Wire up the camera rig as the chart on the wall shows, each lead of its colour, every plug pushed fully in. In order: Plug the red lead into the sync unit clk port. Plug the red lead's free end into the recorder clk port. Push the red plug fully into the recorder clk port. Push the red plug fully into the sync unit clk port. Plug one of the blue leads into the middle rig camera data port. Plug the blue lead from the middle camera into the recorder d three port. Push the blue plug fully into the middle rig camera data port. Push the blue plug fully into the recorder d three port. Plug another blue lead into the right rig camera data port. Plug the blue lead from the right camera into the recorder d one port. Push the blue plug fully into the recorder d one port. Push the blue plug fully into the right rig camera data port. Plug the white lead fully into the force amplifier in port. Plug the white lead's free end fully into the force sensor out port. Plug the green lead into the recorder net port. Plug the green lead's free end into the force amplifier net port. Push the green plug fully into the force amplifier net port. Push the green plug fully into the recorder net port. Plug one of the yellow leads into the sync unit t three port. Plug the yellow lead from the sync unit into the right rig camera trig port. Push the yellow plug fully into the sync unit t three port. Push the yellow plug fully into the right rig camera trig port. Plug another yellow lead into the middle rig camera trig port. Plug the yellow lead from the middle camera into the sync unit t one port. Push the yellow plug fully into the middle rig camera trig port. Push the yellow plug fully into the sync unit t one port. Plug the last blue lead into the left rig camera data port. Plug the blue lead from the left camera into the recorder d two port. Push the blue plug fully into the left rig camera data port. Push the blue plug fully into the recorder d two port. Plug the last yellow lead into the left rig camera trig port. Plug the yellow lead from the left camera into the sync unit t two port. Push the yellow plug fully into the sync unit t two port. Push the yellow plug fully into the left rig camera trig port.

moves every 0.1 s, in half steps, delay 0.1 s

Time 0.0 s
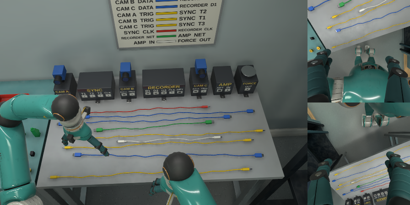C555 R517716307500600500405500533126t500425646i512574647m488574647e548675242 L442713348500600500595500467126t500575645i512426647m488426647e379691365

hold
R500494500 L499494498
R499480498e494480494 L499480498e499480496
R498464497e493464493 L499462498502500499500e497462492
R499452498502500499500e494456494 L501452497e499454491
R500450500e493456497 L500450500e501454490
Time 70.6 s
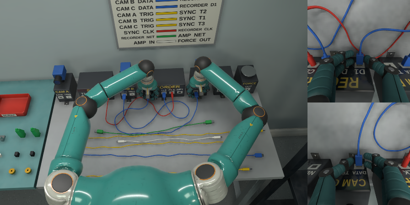C555 R549775451499599511401500490023t500479646i512519646m488520646e594725385 L490775447499599511400499500023t500520645i512480646m488481646e432723395

Rt500505500 Li500505500m500505500
Rt500505500i500496500m500496500 Lt500496500
Rt500505500i500496500m500496500 Lt500501500i500505500m500505500
Rt500501500i500499500m500496500 Lt500502500i500505500m500505500
Ri500501500m500496500 Li500501500m500505500
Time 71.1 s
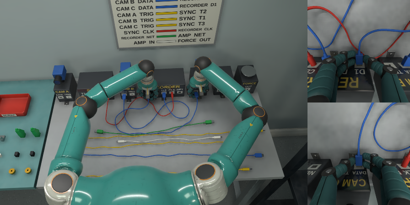C555 R549775451499599510401500490014t500484646i512516647m488515647e594725385 L490775447499599511400500500016t500519646i512485647m488486647e432723395

Rt500509497i500494498m500495498 Li500499500m500505500
Rt500517493i500488496m500490496 Lt500495499i500503499m500503499
Rt500523489i500483493m500485493 Lt500486495i500510496m500508496
Rt500521489m500485493 Lt500479491i500516494m500514493
Ri500483493m500484493 Lt500479490i500516493m500516492
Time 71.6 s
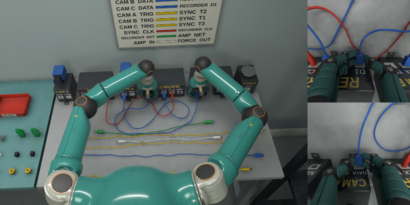C555 R549775451499599510401500490011t500486645i512515646m488514646e594725385 L490775447499599511400500500012t500518645i512488646m488489647e432723395

hold
Lt500480491
R499498503 L499498503
R499496506 L499496506
R499496510 L498496511
R500498512 L497498514
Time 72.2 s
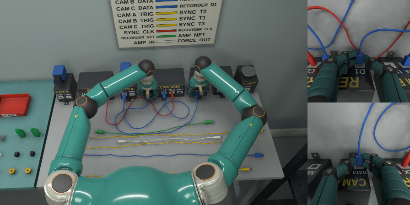C555 R549774451499600510401500490011t500486645i512515646m488514646e594725385 L490775447500599510400500500011t500517645i512488646m488489646e432723395

R500498514 L497498517
R499498517 L498498518
R500500519 L497498521
R500500519 L498498523
hold
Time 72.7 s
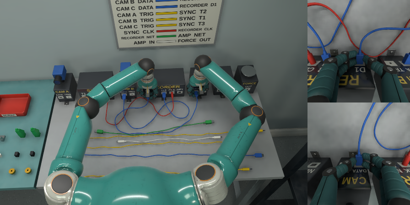C555 R549774452499600509401500490011t500487645i512515646m488514646e592726386 L490775449500600509400499500011t500517645i512488646m488489646e434723394

R501500516 L498498518
R501500516503500501500
hold
hold
R499500510 L497500509
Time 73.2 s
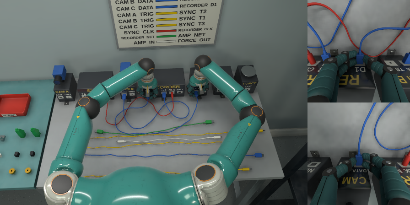C555 R549774452499600509401500489011t500487645i512515646m488514646e592726386 L490775449499600509400499500011t500517645i512488646m488489646e435723394

R499500503t500516493i500487495m500488495 L495500503t500485494i500512495m500512495
R500500500t500505498i500496499m500496499 L496500501t500495498i500504498m500504498
R500500500t500499500i500501500m500501500 L496500498t500501500i500499500m500499500
R502496499t500498500i500502500m500502500 L498496497t500502500i500498500m500498500
R502490496t500497500i500503500m500503500 L498490494t500504500i500497500m500498500
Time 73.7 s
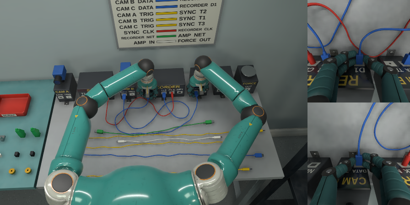C555 R549774452499599510401500489014t500485645i512516647m488515647e593726386 L490775448500599511400500500014t500518645i512486646m488487647e432723395

R502476492t500496500i500504500m500504500 L500478488t500504500i500497500m500497500
R501462483500502500500t500495500i500504500m500505500 L501466483t500502500m500498499
R502454467500506500500i500502500m500503500 L499456469499494498500t500499500i500496500m500495499e479472502
R506452451497512499500 L495454456497488499500t500499500i500496500m500495500e471476500
R509466437496520501500t500499500 L490466437496480501500t500500501e467488500
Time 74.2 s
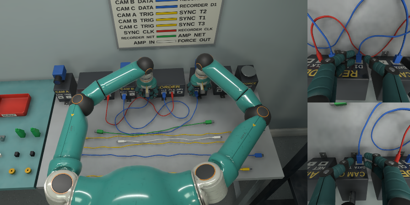C555 R550766446499599511400500493024t500479645i512521647m488521647e596722384 L489767443500599511400500497021t500521645i512482646m488482646e429719395

R514482431493528500500 L485486426493472500500e458500499
R517496434491530501500 L479496432492468498500
R514498445494532502500 L478494445492468498500
R514500455494532502500e523484473 L478496455492468498500
R512500463492530503500 L479496461494470499500e469492496
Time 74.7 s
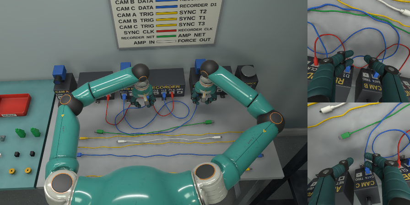C555 R554762430501600506402500519025t500479646i512521647m488521647e605718375 L485763426499600505404500470025t500521646i512480646m488480647e419719394

R511502473492528503500 L480500470494472499500e471482495
R511502481494524502500 L483500478494476499500e475486495
R508502487496518501500 L487502484494482499500
R505502489497512499500 L492502491496488498500
L495500496
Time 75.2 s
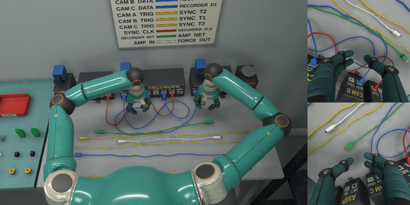C555 R557763423500600501409500540025t500479646i512521647m488521647e608716371 L480763419500600500413500450025t500521646i512480646m488480647e412716393

hold
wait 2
Lt500503501i500497501m500497501
Lt500516504i500484504m500484504
Lt500534504i500466504m500466504
Lt500542501i500455500m500459501
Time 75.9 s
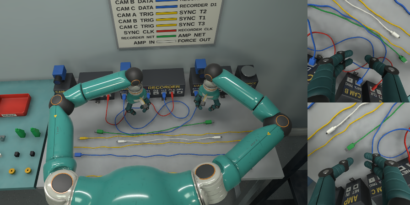C555 R557763423500600500409500541025t500479646i512521647m488521647e609716370 L480763419500600500414500449034t500526647i512475648m488475648e411717393

Lt500536496i500465497m500462496
Lt500522495i500477495m500476495
Lt500513496
hold
Lt500503499
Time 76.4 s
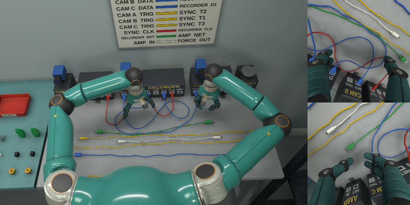C555 R557763423500600500409500541025t500479646i512521647m488521647e609716370 L480763419500600500414500449126t500573646i512428647m488428647e411717393

Rt500499500 Lt500499500
Rt500492502i500508502m500508502 Lt500499500
Rt500475505i500525504m500525504
Rt500460503i500537503m500540503
Rt500457498i500544498m500540499
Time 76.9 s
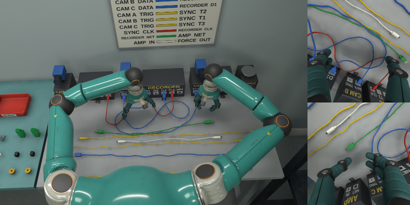C555 R557763423500600500409500541043t500469648i512529649m488529649e609716370 L480763419500600500414500449126t500575645i512427647m488426647e411717393

Rt500470495m500531495
Rt500483496i500518496
Rt500493498
Rt500497499m500503499
R502500499500502500500t500504500i500497500m500496500 L499502498500498500500t500496500i500504500m500504500
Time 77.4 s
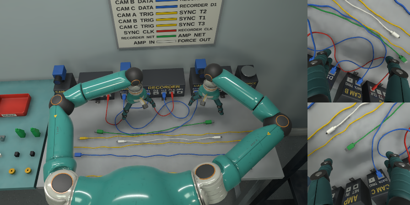C555 R557763423500600500409500541126t500425646i512573647m488573647e609716370 L480763419500600500414500449126t500575645i512427647m488426647e411717393

R503500493500508500500t500512500i500488500m500488500 L496502493500492500500t500488500i500512500m500512500
R506500487500514500500t500512500m500488500 L491502487500486500500t500488500i500512500m500512500
R508500480500522500500t500510499i500490499m500489499 L487502480500478500500t500490500i500511500m500511500
R511500473500528500500t500507499i500491499m500489500 L484502475500472500500t500493500i500511500m500511500
R512500471501532502500t500506500i500490500m500488500 L480500473500468500500t500494500i500511500m500511500
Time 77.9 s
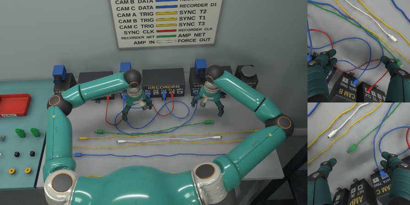C555 R558763420501600500414500551106t500437646i512561647m488560647e610715368 L478763416500600500420500440106t500562646i512440647m488439647e408717392

R512500471498534501500t500506500i500489500m500488500 L479500468500466500500t500495500i500511500m500511500
R512502471498534501500t500507500i500488499m500488496 L479502468498466501500t500494499i500511497m500511498
R511504469500534500500t500508500i500489496m500488491 L481504467498466501500t500493499i500512493m500511493
R514504470500536500500t500508500i500488490m500487485 L478504467500466500500t500492499i500513487m500512488
R515504471500536500500t500508498i500487485m500488488 L478504467500466500500t500491498i500512487m500512486
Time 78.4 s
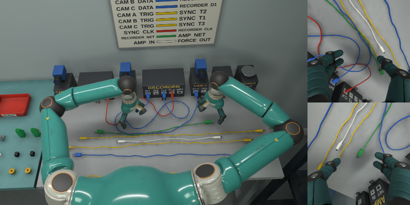C555 R561763412500600500434500575078t500448646i512544645m488541643e615711360 L473764407500600500442500418078t500552645i512458644m488457645e401718390

R513506472498534501500t500509495i500489488m500489493 L477504469500464500500t500491495i500511491m500511490
R513508472498534501500t500509491i500490493m500490497 L476508470500464500500t500491492i500510496m500511495e473494489
R513508472500534500500t500510488i500490498m500494499 L477512472498466501500t500489488i500509499m500510499
R512510471500534500500t500511489i500494500m500495500 L477512472498466501500t500489489i500506499m500505500
R512512471500534500500t500510493i500495500m500496500 L477514469500466500500t500491493i500505500m500505500
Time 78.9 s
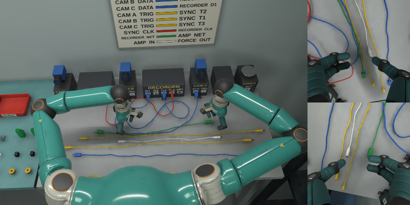C555 R565765404500600500462500593046t500462637i512526631m488524631e618707352 L467766399499600500472500404045t500537637i512475631m488475631e394718387

R513516472500534500500t500507497i500496500 L479516468500466500500t500493497i500503500
R511524476498532501500t500506499 L481524472499468498500t500494499i500502500
R508530480498526501500t500505500m500499500 L483532478499474498500t500495500
R506534487500516500500t500504500 L488534486500484500500t500496499i500501499
R503532493500508500500t500507497i500497498m500496498 L496530493498492501500t500494498i500504498m500503498
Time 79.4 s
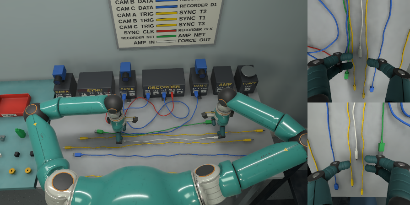C555 R568770398500600500491500600028t500475630i512520631m488520631e620703344 L461772391500600500502500400028t500525629i512480631m488480631e387720384

R502520499t500501499i500499499m500499499 L499518498t500499500i500501500m500501500
R500508500t500504498i500496498m500496498 L500508500500500500500t500496499i500504499m500504499
Rt500500501i500501501m500502501 Lt500499501i500498501m500499501
hold
hold
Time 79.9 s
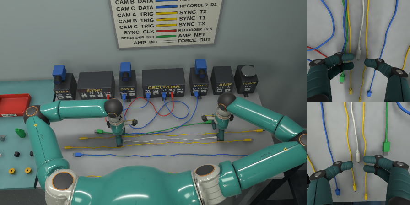C555 R568775397500600500495500600020t500480628i512517629m488517629e620703344 L461776390500600500505500400021t500520628i512483630m488482630e386723384

R499514498t500502501i500499501m500498501 L501514502
R499530496t500502500i500499500m500499500 L501528502
R499540496t500502500i500498500m500498500 L501538502
R498540497t500502499i500498499m500499499 L502540503
R496534498t500499500i500499500m500500501 L503534501
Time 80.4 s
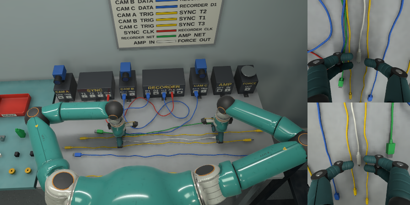C555 R568780396500600500495500600020t500481629i512518631m488518630e620705345 L461781391500600500505500400023t500520629i512480631m488481631e386726384

R499524498502502499500t500502499i500498499m500498499 L502522499
R500518500t500504499i500497499m500496499 L499518498
R500514500500500500500t500499500i500500501m500499500 L499514498
R500508500t500499501i500501501 L500508500
hold
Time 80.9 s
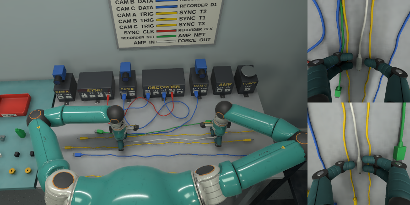C555 R568787396500600500495500600015t500484628i512515630m488516630e620707347 L461787391500600500505500400023t500520629i512480630m488480631e387730383

Rt500503501i500496500m500497501 Lt500496501i500504501m500504500
Rt500504501m500496501 Lt500495501m500505500
Rt500504501i500495501m500496501 Lt500495500i500504500m500505500
Rt500504500i500495500m500495500 Li500505500m500505500
Rt500504500i500495500m500495500 Lt500497500i500505500m500505500
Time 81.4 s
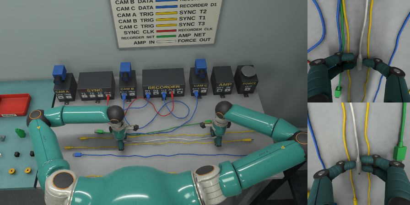C555 R568787396500600500495500600010t500486629i512512631m488513631e620707347 L461787391500600500505500400016t500517630i512483630m488484631e387730383

Rt500499500i500495500m500499500 Lm500505500
Rt500500499i500499499m500498499 L500506500t500497501i500504501m500505500
Rt500503498i500497498m500496498 Lt500497500i500504501m500505500
R500504500t500506497i500495497m500494497 Lt500501500i500504501m500501500
Rt500507497 Li500505500
